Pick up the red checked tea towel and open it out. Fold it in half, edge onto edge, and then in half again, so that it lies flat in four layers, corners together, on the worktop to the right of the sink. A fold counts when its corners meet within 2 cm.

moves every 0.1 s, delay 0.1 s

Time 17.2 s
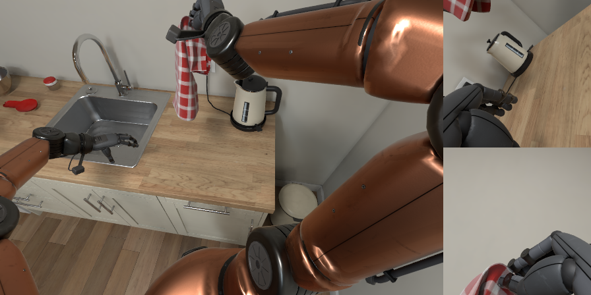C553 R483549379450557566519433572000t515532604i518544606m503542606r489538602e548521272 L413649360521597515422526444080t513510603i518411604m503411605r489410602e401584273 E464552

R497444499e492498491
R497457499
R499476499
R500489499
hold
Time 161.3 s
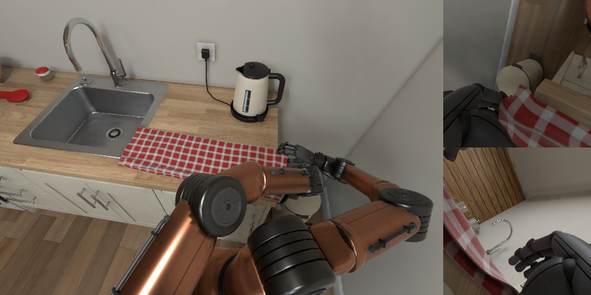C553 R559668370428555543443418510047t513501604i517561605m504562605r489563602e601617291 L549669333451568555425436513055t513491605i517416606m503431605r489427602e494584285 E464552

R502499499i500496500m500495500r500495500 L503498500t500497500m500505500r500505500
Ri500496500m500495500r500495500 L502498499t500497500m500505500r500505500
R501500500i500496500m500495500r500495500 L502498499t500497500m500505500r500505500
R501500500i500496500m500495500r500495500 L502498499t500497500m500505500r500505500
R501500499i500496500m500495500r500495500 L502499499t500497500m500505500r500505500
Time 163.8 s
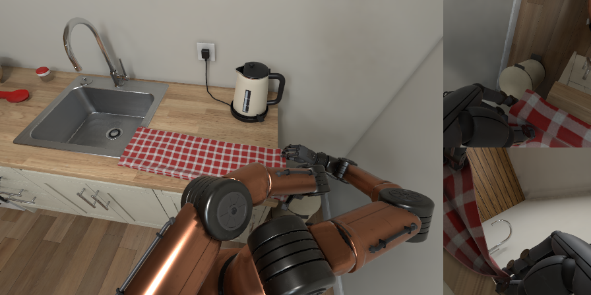C553 R561668369428555543443418510001t513526606i518540605m504539606r489539603e601616291 L552668333451568555425436512016t513466605i517415605m503459607r489461602e496585284 E464552

Rt505538479i496479488m501488492 Lt504467480i500519503m502513492
Rt506543473i495475485m501486491 Lt504466474i499522501m502514491
Ri495476485 Lt502477482i499515500
Rt506542474 Lt501482486
hold
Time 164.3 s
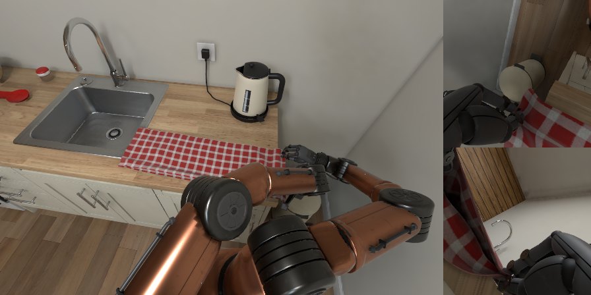C553 R561668369428555543443418510000t512529605i518540605m503539606r489539603e601616291 L552668333451568555425435512000t517446597i517433609m503463605r489444602e496585284 E464552

hold
hold
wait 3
R500493501500500498500e502489501 L499493500500500497500
R500487501499500496500 L498486501499500493500
R499482502499500495500 L497480502499500492500
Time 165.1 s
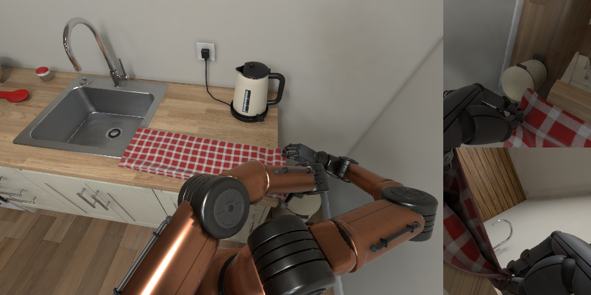C553 R561665369429557542441420510000t513530605i518540605m503539606r489539603e601614291 L552666333453570555422438513000t517446597i516433609m503463604r489444602e495584285 E464552

R498478503499500494500 L498477503499500491500
R499475504499500492500 L498475504498500489500
R498473505499500491500 L497473505498500489500
R498472506499500491500e500464501 L496472505498500489500e473488506
R499474506499500492500e498467501 L497474503498500489500
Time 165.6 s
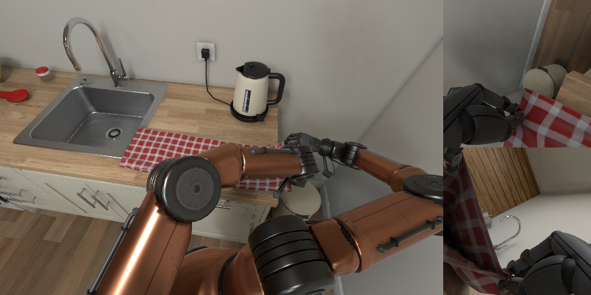C553 R561653371438567541431429511000t513530605i518540605m503539606r489539603e603599290 L552653335468579552412455515000t517446597i516433609m504464604r489444602e483575288 E464552

R499484504499500495500e498480501 L498484502499500493500
Re499493500 L499494500
hold
hold
hold
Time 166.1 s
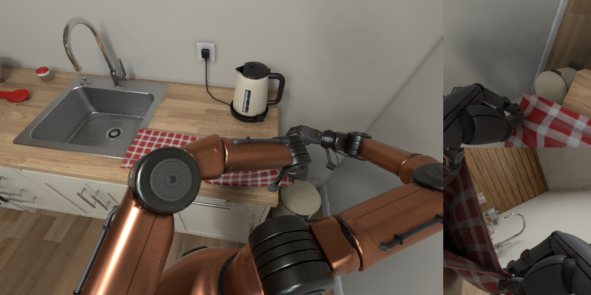C553 R560648372442571540426434512000t513530605i518540605m503539606r489539603e603590290 L551647336475582551409463515000t517446597i516434609m504464604r489444602e476572289 E464552

hold
R503482502500500497500 L503483501499500497500
R505464504500500494500 L506466503498500494500
R504457504499500492500e491457498 L506459503499499493500
R504458503499500492500e488457499 L506459503499499493500
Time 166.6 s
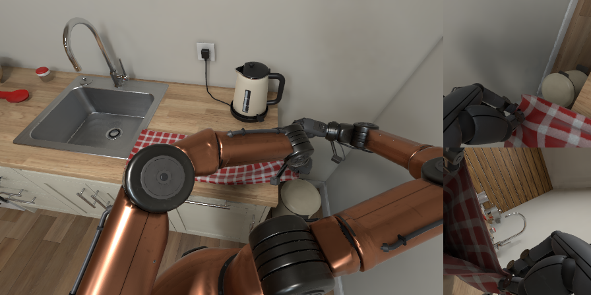C553 R562640373446574540423437513000t513530605i518540605m503539606r489539603e602583289 L552640337479584549407467516000t517446597i516434609m504464604r489444602e474570289 E464552

R506458504499500493500e487461498 L506459504498500493500t501482485
R507459504499500493500 L506461504498500493500
R507458504499500493500 L506460503498500493500
R506458504499500493500 L506458502498500494500
R507458503499500494500e483472499 L507457502499500495500
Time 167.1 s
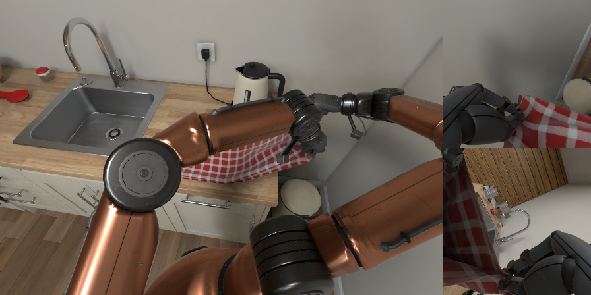C553 R566615375458583537414450514000t513530605i518540605m503539606r489539603e595562288 L556616340491588546403482516000t517446597i516434609m504464604r489444602e471565288 E464552

R507459501500500495500e483474499 L508458501499500496500i501508499
R506458502500500495500e483477500 L507460501498500496500
R504458504499500495500 L507461502498499496500t502479485i501515496r500506500
R500462505499500495500 L503464502498499496500t502477484i501517493r500511500
R495468505500500495500 L498470502498500497500
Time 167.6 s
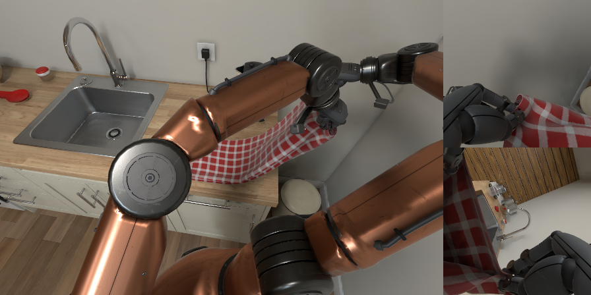C553 R568593377467587536410460515000t513530605i518540605m503539606r489539603e586548288 L561593341498590543402490516000t518445597i517435608m504464604r489446602e476562285 E464552

R484481504500500496500 L483483503497500497500
R472493503500500497500 L469495504496500498500i500515497
R463500504500500498500e483484501 L460502506496500498500
R463504505500500498500 L461505507496499499500e464504508
R477503503 L475503504e478504505
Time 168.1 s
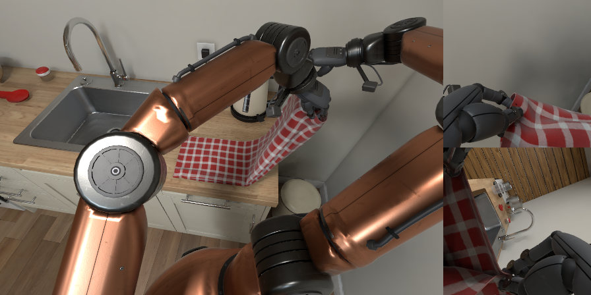C553 R556587379473589535407466515000t513530605i518540605m503539606r489539603e577540289 L547588343502593537401496517000t518441596i517434605m503463604r489454602e467560286 E464552

L492502501499500500500e493501501
R502500499500500500500 Le499499500
hold
hold
hold
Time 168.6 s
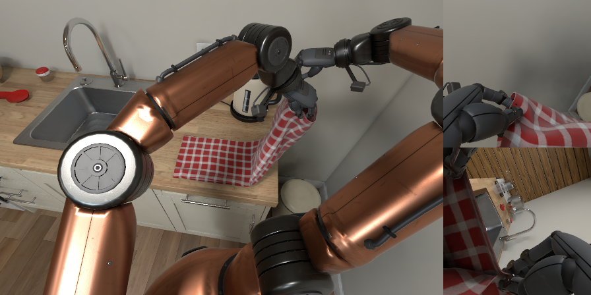C553 R552587379473590535407466515000t513530605i518540605m503539606r489539603e575538289 L543589344502594535401496516000t518441596i517434605m504464604r489454602e461561287 E464552

L500499499
hold
hold
hold
hold
hold
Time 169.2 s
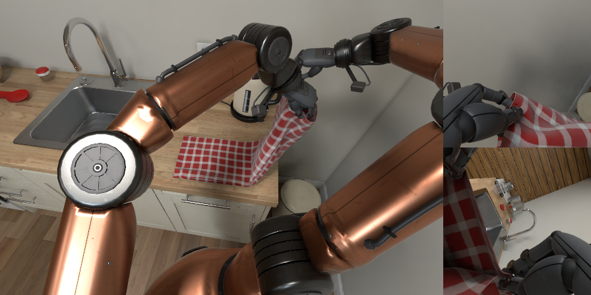C553 R552587379473590535407466515000t513530605i518540605m503539606r489539603e575538289 L543589344502594535401496516000t518441596i517434605m504464604r489454602e462561287 E464552

hold
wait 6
R483501502500500499500 L483500502499502499500
R465502503500500498500 L465501505498505498500
R457503504500500497500 L457503508498506497500
R459506505500500497500 L459506509498506497500
